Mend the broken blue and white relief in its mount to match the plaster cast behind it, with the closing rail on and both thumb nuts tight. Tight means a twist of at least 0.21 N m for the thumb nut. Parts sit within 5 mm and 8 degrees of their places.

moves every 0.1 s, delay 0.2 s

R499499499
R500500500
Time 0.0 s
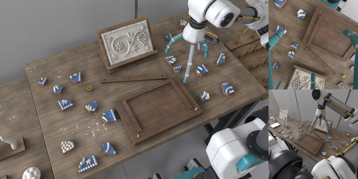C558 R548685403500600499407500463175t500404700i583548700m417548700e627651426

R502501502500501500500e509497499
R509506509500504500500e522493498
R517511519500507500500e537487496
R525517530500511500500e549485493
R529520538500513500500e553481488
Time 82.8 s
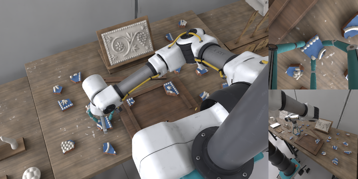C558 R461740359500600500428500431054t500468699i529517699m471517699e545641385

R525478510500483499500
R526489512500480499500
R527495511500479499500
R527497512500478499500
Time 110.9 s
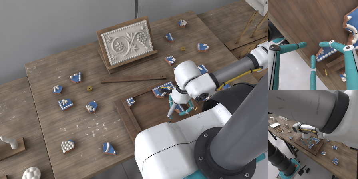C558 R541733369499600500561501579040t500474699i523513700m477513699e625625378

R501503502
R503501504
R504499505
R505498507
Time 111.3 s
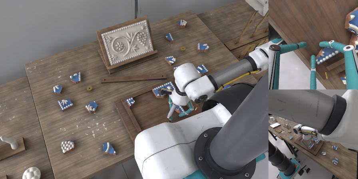C558 R541737370499600500561501579040t500474699i523513700m477513699e625627377

R505498507i500501500
R505498508
R505499508
R505499508
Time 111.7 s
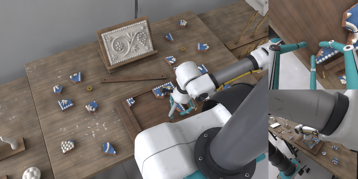C558 R543736372499600500561501579040t500474699i523513700m477513699e626625377

R505499507
R504499506e503493499
R503499505
hold
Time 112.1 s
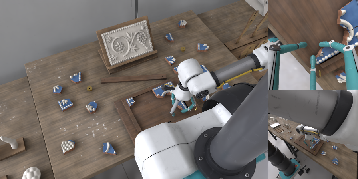C558 R545736375499600500561501579040t500474699i523513700m477513699e628624376

hold
hold
Rm500501500
R500500499501500499500
R500500500
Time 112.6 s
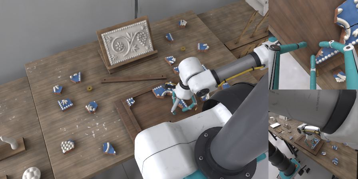C558 R546736377499600500561501579040t500474699i523513700m477513699e628623376

hold
hold
R500499500
hold
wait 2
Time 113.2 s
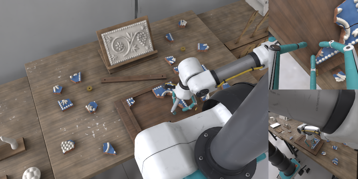C558 R546737377500600501561500579040t500474699i523513700m477513699e627623376

hold
R499499497
R498498496
R497495495
R496490495
R497484495
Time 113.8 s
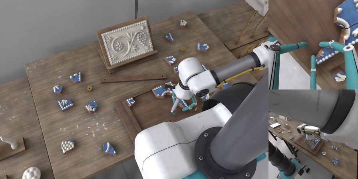C558 R546736377500600501561500579040t500474699i523513700m477513699e627623376

R499478496t500497500i503501500m497501500
R500474498t500491500i507504500m493504500
R500472499t500498500i502501500m498501500
R499474498t500495500i505503500m495503500
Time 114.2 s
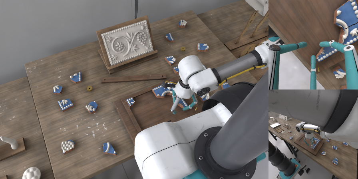C558 R545731376500600501561500579043t500472699i524514700m476514699e628622376

R499478498t500492500i507504500m492504500
R499486498t500485500i513507500m487507500
Ri510506500m490506500
hold
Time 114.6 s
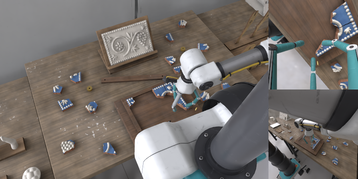C558 R545723376499600501561500579062t500462700i532518700m468518699e630618376

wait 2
R496499498
R491499497500498500500
R477499492500495500500e482504513
R463500487500492500500t500499500i501501500m499501500
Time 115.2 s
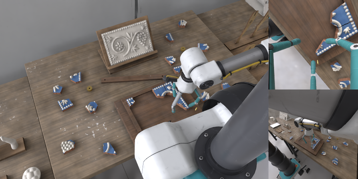C558 R545722375500600501561500579079t500454700i540523700m460523699e630618376

R449501484500490500500
R443501482500488500500t500498500i502501500e447517528
R440501481500487500500t500499500m499500500
R440500479500487500500t500499500
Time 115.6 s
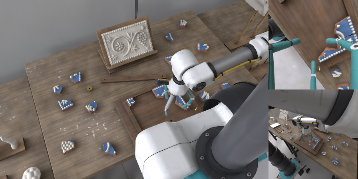C558 R535722372500600501555500584081t500453699i540524700m460524699e620621382

R439500478500487500500e438515519
R439500477500487500500t500499500m499501500
R439500478500487500500
R440500479500487501500t500499500i501501500m498501500e438509508
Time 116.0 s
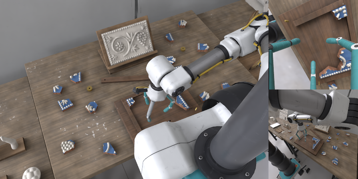C558 R514723365500600500541500591083t500452699i542524700m459524699e598628390

R440501479500487501500t500499500
R439501479500487501500t500499500i502501500
R438501478500487500500t500499500e436505496
R438501478500487500500t500499500m499501500
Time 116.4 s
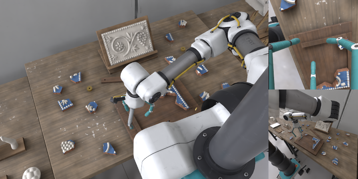C558 R493724358500600500526500596085t500451699i542525700m457525699e575631394

R438500478500486500500t500499500
R439500479500486501500t500498500i501501500m499501500e441501487
R440499480500487501500t500499500
R441500480500487501500t500499500i501501500m499501500
